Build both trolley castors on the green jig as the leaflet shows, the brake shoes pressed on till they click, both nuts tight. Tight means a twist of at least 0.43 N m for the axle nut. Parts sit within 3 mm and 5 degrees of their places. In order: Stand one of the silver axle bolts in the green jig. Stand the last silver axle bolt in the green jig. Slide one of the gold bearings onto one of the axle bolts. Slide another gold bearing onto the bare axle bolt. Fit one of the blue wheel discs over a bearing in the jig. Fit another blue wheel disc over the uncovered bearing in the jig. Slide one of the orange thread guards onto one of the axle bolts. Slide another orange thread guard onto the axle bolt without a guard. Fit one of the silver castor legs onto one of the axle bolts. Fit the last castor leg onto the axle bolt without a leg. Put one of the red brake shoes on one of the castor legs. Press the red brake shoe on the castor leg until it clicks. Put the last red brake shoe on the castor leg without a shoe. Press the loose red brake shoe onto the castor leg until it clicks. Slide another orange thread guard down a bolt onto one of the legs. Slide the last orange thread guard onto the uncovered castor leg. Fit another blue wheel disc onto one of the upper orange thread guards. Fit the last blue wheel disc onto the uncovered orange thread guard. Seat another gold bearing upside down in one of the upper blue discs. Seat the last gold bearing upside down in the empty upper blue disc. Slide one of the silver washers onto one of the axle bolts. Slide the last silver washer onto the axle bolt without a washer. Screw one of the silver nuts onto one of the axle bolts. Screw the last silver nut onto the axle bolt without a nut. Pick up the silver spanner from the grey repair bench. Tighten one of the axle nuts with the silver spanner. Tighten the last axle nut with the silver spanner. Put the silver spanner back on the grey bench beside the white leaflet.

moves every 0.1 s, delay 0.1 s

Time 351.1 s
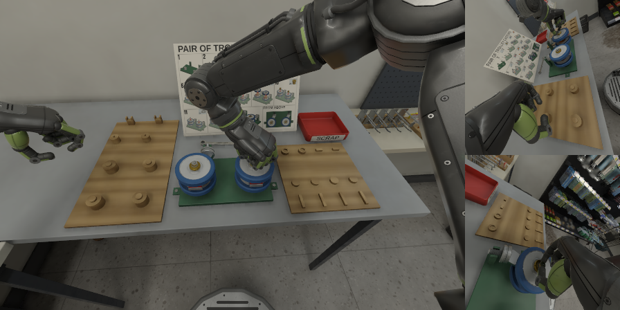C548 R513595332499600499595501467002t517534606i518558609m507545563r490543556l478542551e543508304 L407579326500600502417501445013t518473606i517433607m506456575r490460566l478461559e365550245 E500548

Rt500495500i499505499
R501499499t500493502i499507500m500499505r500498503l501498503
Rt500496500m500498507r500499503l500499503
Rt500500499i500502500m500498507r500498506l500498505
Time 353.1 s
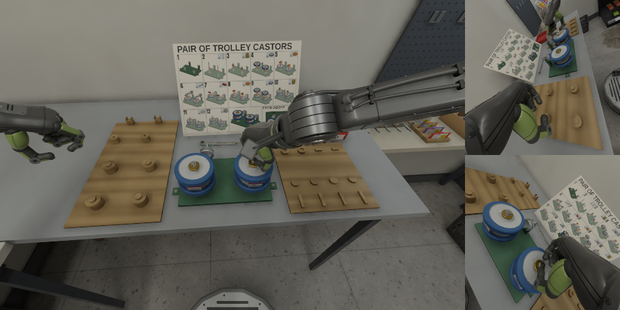C548 R512594332500600500443500582010t517529606i518565608m507543574r490541566l478539560e595517297 L406579326500600502417501445013t518473606i517433607m506456575r490460566l478461559e365550245 E500548

R501499500499469500500
R500498501500470501500e511517500
R501499500500470501500e515536505
R502500499500469501500e513545508
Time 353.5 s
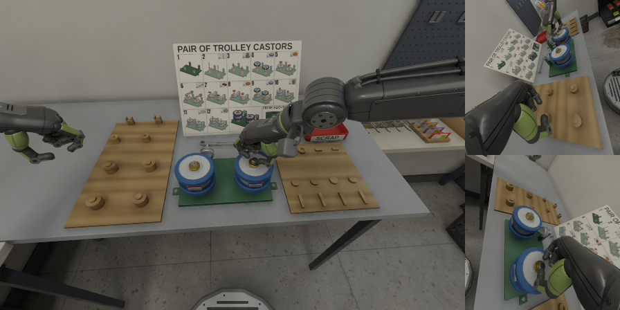C548 R512594333499600499413500549010t517529606i518565608m507543574r490541566l478539560e600521295 L406579326501600502417501445013t518473606i517433607m506456575r490460566l478461559e365550245 E500548

R501500499500467500500e505548512
R500500498500461500500e495550516
R500500498500454500500
R500500498500448501500
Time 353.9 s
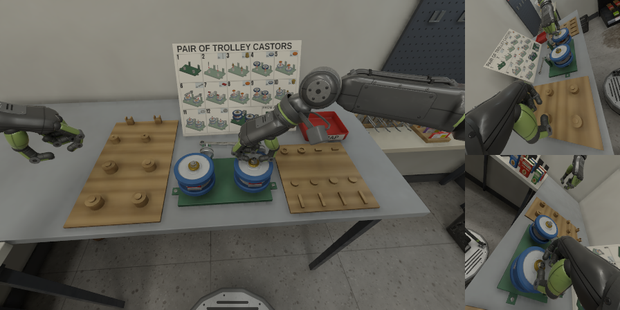C548 R512594333500600499400500497010t517529606i518565608m507543574r490541566l478539560e602541300 L406578326500600502417501445013t518473606i517433607m506456575r490460566l478461559e365550245 E500548

R499500497500444501500
R499500497501442500500e455508525
R500499497501441500500
R501499498501441500500e448497520
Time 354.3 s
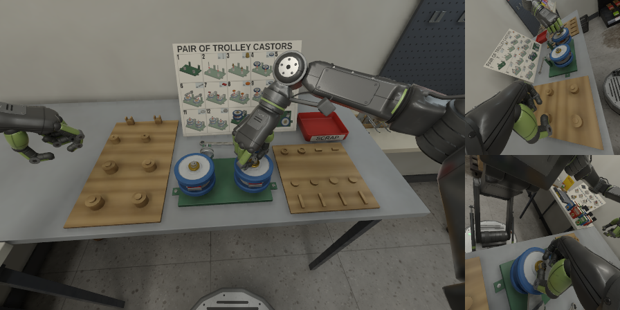C548 R511595332498600499435498424010t517529606i518565608m507543574r490541566l478539560e588550309 L406579325500600502417501445013t518473606i517433607m506456575r490460566l478461559e365550244 E500548

R501499498501442499500e450491515
R501498499502451499500e459478509
R502498499502464499500t500503501i500496500e470477505
R503498499501479498500t500505501i500495500
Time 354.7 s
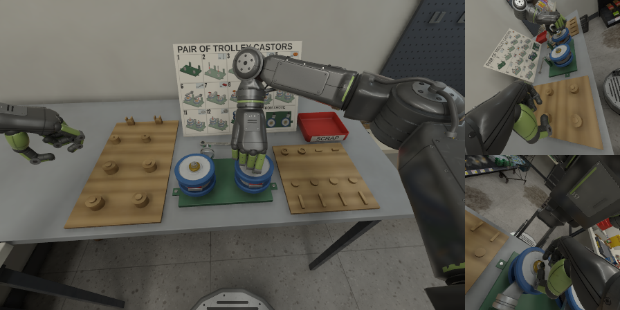C548 R512595331498600499506499400010t517529606i518565608m507543574r490541566l478539560e570545316 L406579325500600502417501445013t518473606i517433607m506456575r490460566l478461559e365550244 E500548

Rt500504500i500495500
Rt500498500i501495500
R501500500501500500500i501495500
Rt500497500i501495500
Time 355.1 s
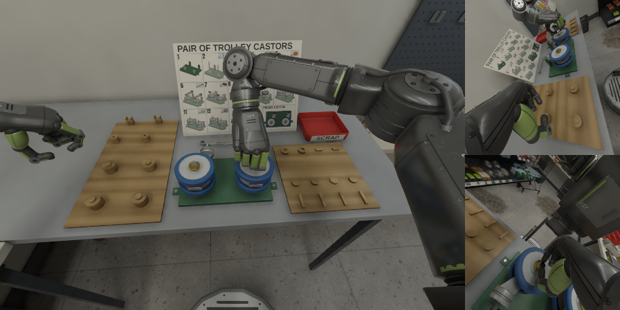C548 R512594331499600499518499402005t517531607i518559608m507543574r490541566l478539560e565542316 L407578325500600502417501445013t518473606i517433607m506456575r490460566l478461559e365550245 E500548

R501499499
R501499499500500500500t500503499i500498499
Rt501506498i501497497m500500497r500500498l501500498
Ri501496497r500500497
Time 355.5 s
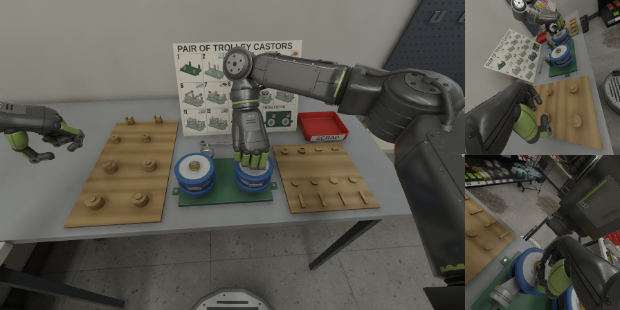C548 R512594331499600499519499402004t517531607i519556608m507543574r490541565l478539560e566542316 L406578326500600502417501445013t518473606i517433607m506456575r490460566l478461559e365550245 E500548

Rt501505498i501493497m500500497r500500497l501500497
R501499499500501500500t500504498m500500497r500500497
R501499499500510500500i501493496m500500497r500500497l501500498e505498499
R501500499500522500500m500500497r500500497l500500498
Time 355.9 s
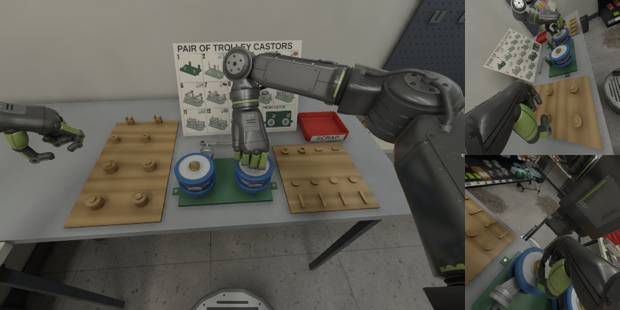C548 R512594331499600499517499401002t518533606i519557609m507543569r490541562l479539556e565542316 L406578326500600502417501445013t518473606i517433607m506456575r490460566l478461559e365550245 E500548

R501500500500537500500e525501495
R501500500500550501500m500500497r500501497l500500498
R502500500500557501500t500504498m500500497l500501498e546499486
R502499500500559500500m500500497r500501498l500501498
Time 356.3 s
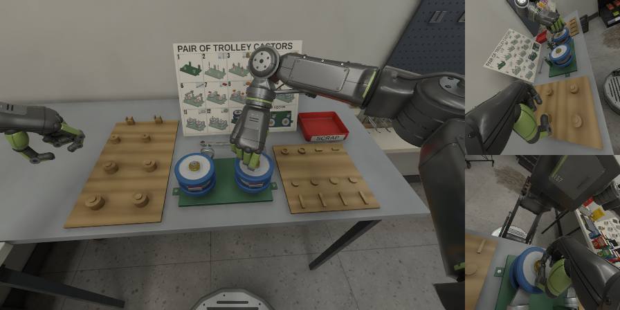C548 R512595332499600499457499410001t518534606i519556608m507543566r490541558l479540554e576543314 L407579325500600502417501445013t518473606i517433607m506456575r490460566l478461559e365550245 E500548

R502499500500559500500m500501498r500501498l500501498e545491478
R501499500500558501500
R502499500500553501500e534481475
R502499500501547501500
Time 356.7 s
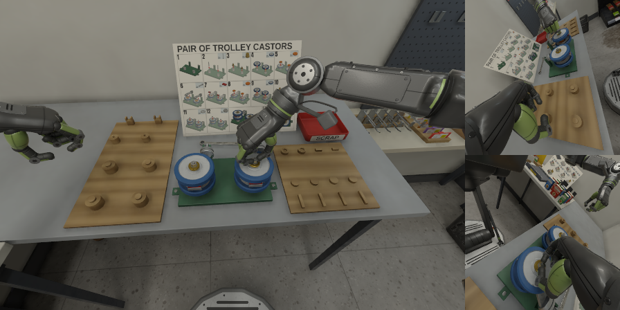C548 R512595332500600499404500474001t517534606i519556608m507544563r490542556l478541551e595539304 L406578326500600502417501445013t518473606i517433607m506456575r490460566l478461559e365550245 E500548

R501498500501542501500e511468482
R501498499501536501500
R501498499501531501500e495463488
R501498500500528500500
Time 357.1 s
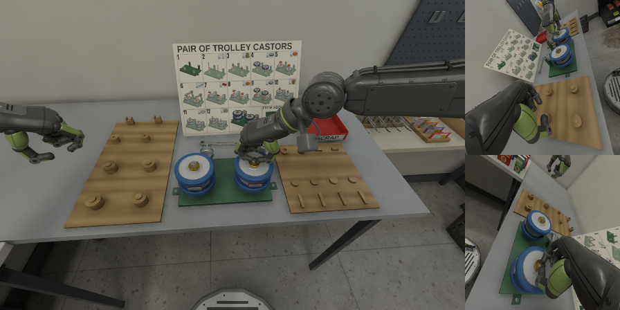C548 R512595333499600500405499532001t517534606i519557608m507544563r490542556l478541551e601526297 L406579326500600502417501445013t518473606i517433607m506456575r490460566l478461559e365550245 E500548

R502498500500527500500
R502499499500528500500e492486497
R501499498500530500500e500507504
R501499499501531501500e502519510
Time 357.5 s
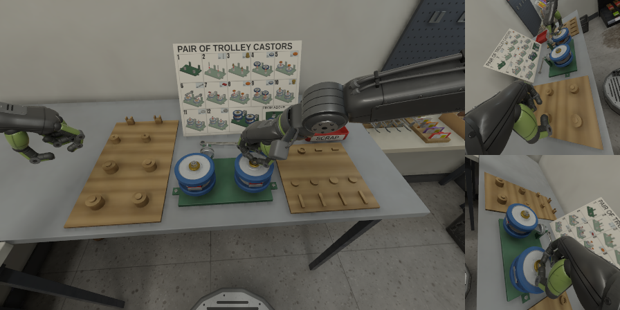C548 R512594332500600499425501567001t517534606i519557608m507544563r490542556l478541551e597514294 L406579326501600502417501445013t518473606i517433607m506456575r490460566l478461559e365550245 E500548

R501499500501531501500e498523514
R502499500500539500500e485517519
R501499499500548500500
R500499498501554501500e453491522
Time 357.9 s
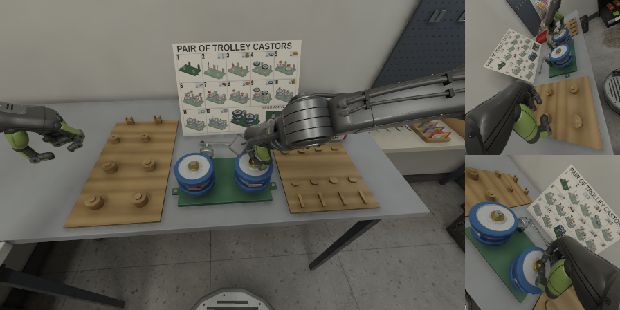C548 R512595333499600499470501596001t517534606i519557608m507544563r490542556l478541551e595523299 L406578326500600502417501445013t518473606i517433607m506456575r490460566l478461559e364550245 E500548

R501499498501557500500
R501499498500559500500e442488516
R502499497499559500500
R502499497499559500500e453500510
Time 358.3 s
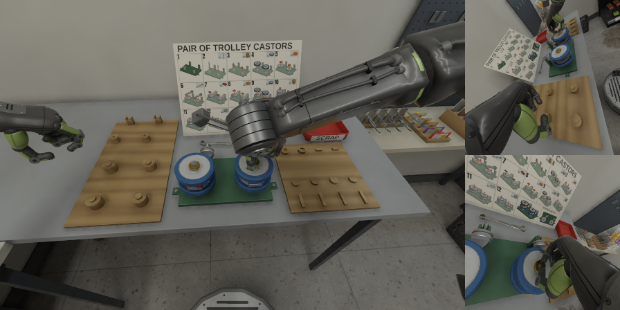C548 R513595332498600500552501585002t517534606i519557609m507544563r490542556l478541551e575519308 L406578326500600502417501445013t518473606i517433607m506456575r490460566l478461559e365550245 E500548

R502499497499559500500
R501499497499559499500e462496502
R500499497499558500500e462485495
R499499498499550500500e459471485
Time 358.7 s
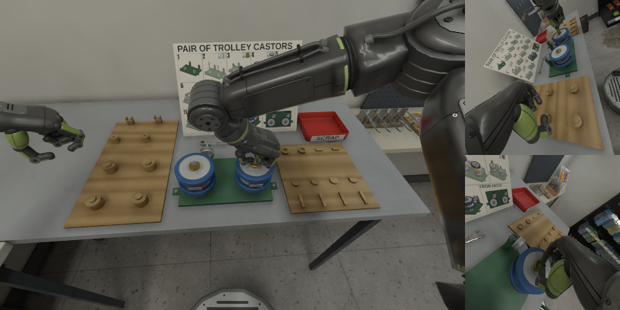C548 R513595331499600500599501515002t517534606i519557608m507544563r490542556l478541551e558519311 L407578326500600502417501445013t518473606i517433607m506456575r490460566l478461559e365550245 E500548

R500498498499538500500m500501499r499501500l500501500e457467478
R500498500500523501500t500501499i500497498e470478483
Rt500499500i500501500m500499500r500499500l500499500
R502498499t500497500i500502500m500499501r501499500l500499500
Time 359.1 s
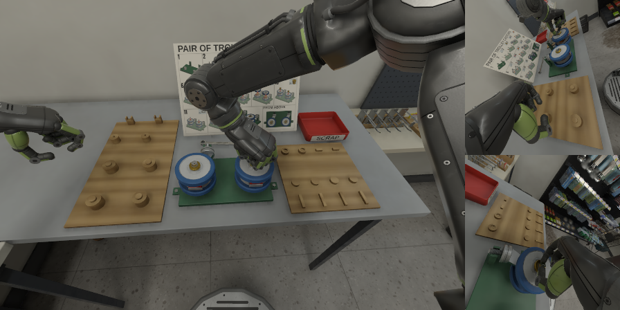C548 R513595332499600500594500467002t517534606i519557609m507545563r490543556l478542551e543508304 L407579325500600502417501445013t518473606i517433607m506456575r490460566l478461559e365550245 E500548

Rt500495500i500504500
R501499499500500500500t500493501i499508499m500500504r500499502l501500502
Rt500496500i499506499m500500506r500499506l501499505
Rt500501500m500500506
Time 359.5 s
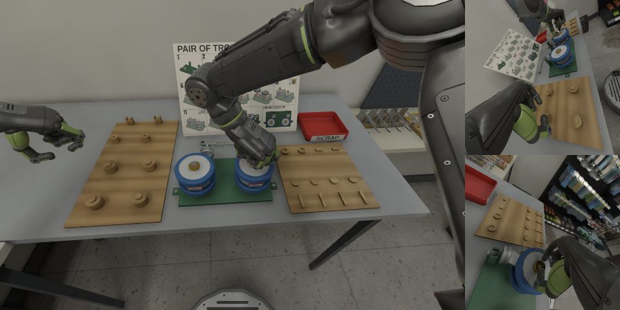C548 R513595331499600499594501467012t517527607i518564608m507544566r491541558l478540553e542508304 L407578326500600502417501445013t518473606i517433607m506456575r490460566l478461559e365550245 E500548

Rm500500506
R502499499500491500500m500500505r499500502l500500502e504502502
R502499499500479500500r499500502e514506506
R502499499500464500500l500500502e524510509
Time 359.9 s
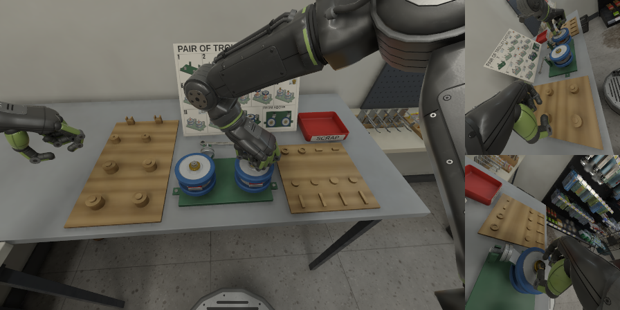C548 R513595331499600499597500476010t517529606i518565608m507544573r490541563l478540557e543508304 L407579326500600502417501445013t518473606i517433607m506456575r490460566l478461559e365550245 E500548

R502500500501451500500r500500502
R502499500501444500500r500500502l500500501
R501499500501442500500l501500501e534499499
R500499500501442500500r500500501e548513504
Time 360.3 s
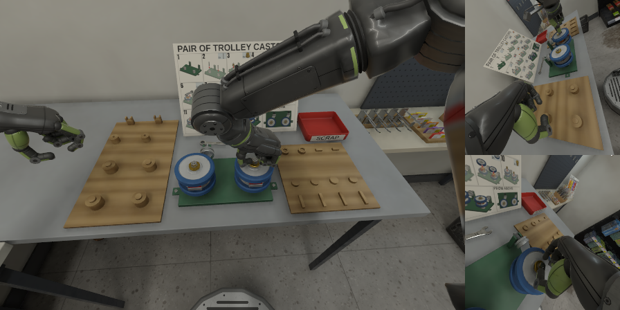C548 R513595332499600499588501548010t517529606i518565608m507544574r490541565l478540559e553508305 L407578326500600502417501445013t518473606i517433607m506456575r490460566l478461559e365550245 E500548

R501499501501442500500
R501499502501442500500
R500499501501443500500
R500499500500444499500e552510484
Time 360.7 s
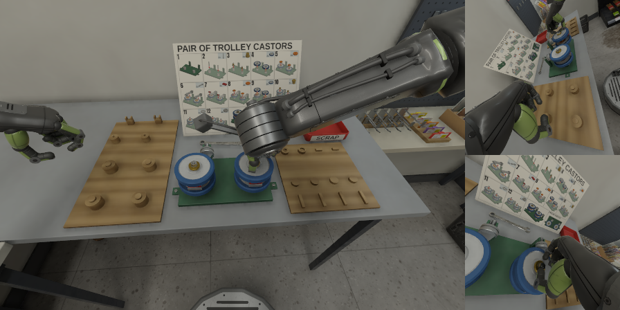C548 R513595332499600500519501598010t517529606i518565608m507544574r490541566l479540559e575512304 L406578326500600502417501445013t518473606i517433607m506456575r490460566l478461559e365550245 E500548

R501499500500446499500
R501498501500452500500e538509483
R502499501500460501500
R501499501500466501500
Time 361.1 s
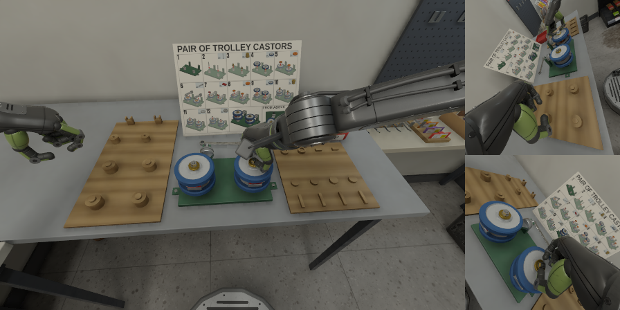C548 R512594332500600500446500584010t517529606i518565608m507544574r490541566l479540559e594517297 L406578326500600502417501445013t518473606i517433607m506456575r490460566l478461559e365550245 E500548

R501500500499469500500
R500499500500470500500
R500499500500470501500e512526503
R501499499500469501500e514541507
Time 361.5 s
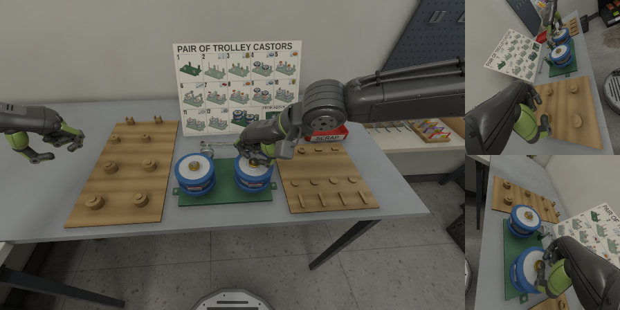C548 R512594333500600500414500551010t517529606i518565608m507544574r490541566l479540559e600520295 L406579326500600502417501445013t518473606i517433607m506456575r490460566l478461559e365550245 E500548

R502500499500469500500e508548511
R501500499500463500500e499545514
R501500498499457500500
R500500498500452501500
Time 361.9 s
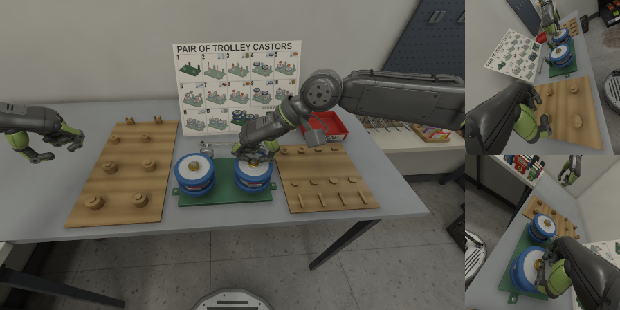C548 R512595333500600499400500503010t517529606i518565608m507544574r490541566l479540559e603538299 L406579326500600502417501445013t518473606i517433607m506456575r490460566l478461559e365550245 E500548

R499500497500446501500
R499500497500443500500e458510525
R499500497501442500500
R500499498501441500500e449501521
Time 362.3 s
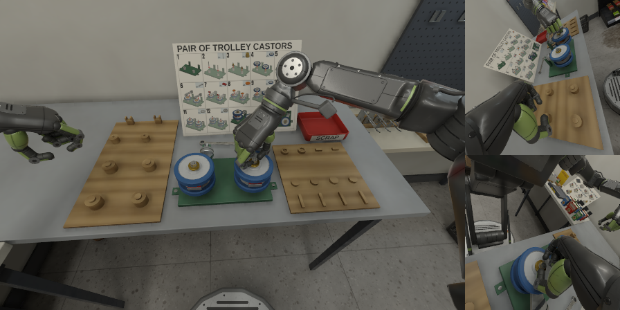C548 R512594332499600499428498430010t517529606i518565608m507544574r490541566l479540559e590546308 L406578325500600502417501445013t518473606i517433607m506456575r490460566l478461559e365550244 E500548

R501499498501441500500
R502499498501447499500e456489511
R502499499501458499500e466482506
R502498500502473499500t500505500i500495500e477482503
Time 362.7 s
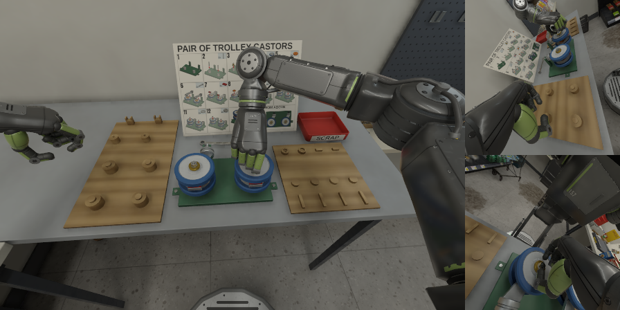C548 R512595331498600498501498400010t517529606i518565608m507544574r490541566l479540559e571546315 L406579325500600502417501445013t518473606i517433607m506456575r490460566l478461559e365550244 E500548

R502499499501488499500
Ri500495500
Rt500497500i500495500
Ri500495500
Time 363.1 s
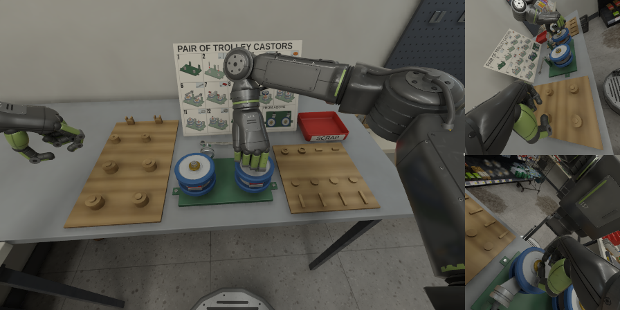C548 R512595331499600499518499402004t517533607i518560608m507544574r490541566l479540559e566542316 L407578325500600502417501445013t518473606i517433607m506456575r490460566l478461559e365550245 E500548

Ri501495500
Rt500500499i500499499
Rt501503498i501498498m499500499r500500499
R501499500t501506498i501496497m500500497r500500497l500500497
hold
